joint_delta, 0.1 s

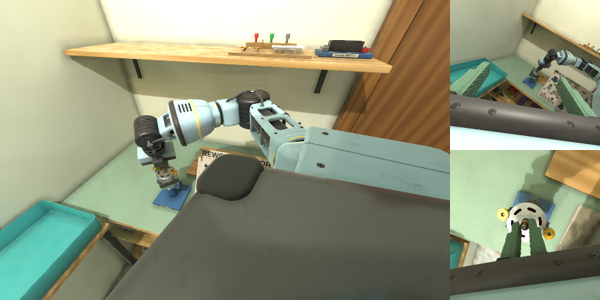R joints 99 56 -94 104 -113 84 92, 509 -352 192, 25 -22 -94, -67 -74 0, 14. L joints 3 42 64 137 -56 75 -7, 274 349 470, 62 -78 -7, -75 -62 21, 110. Torso joints 497. Base. Head -61 39. Camera 83 -75 633, 38 -68 -63, -87 -49 0

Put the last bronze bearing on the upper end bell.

R493499498498495494502494 B500500500
